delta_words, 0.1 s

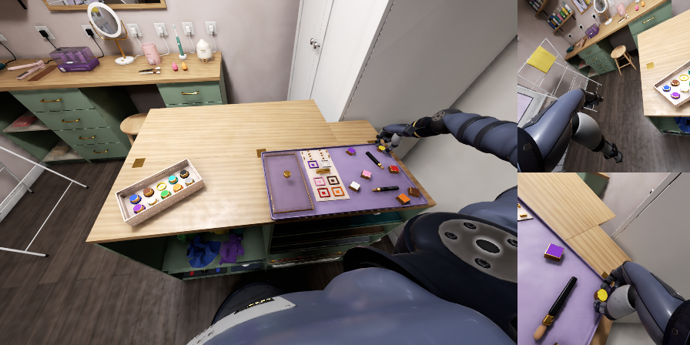R 512 508 539, 0 100 0, -29 0 96, 13, tips 16 27 125, 15 67 125, 7 44 74, -10 40 66, -21 39 59. L -514 223 73, 0 100 0, 60 0 -80, 96, tips 15 12 123, 21 -106 124, 4 -106 125, -13 -107 122, -28 -104 102. Camera 532, 0 78 62, 100 0 0

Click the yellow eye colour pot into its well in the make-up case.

R right 1 down 1 tipaway 0 close 7t499505500i500495500m500500500r500500499l500500500 L right 0
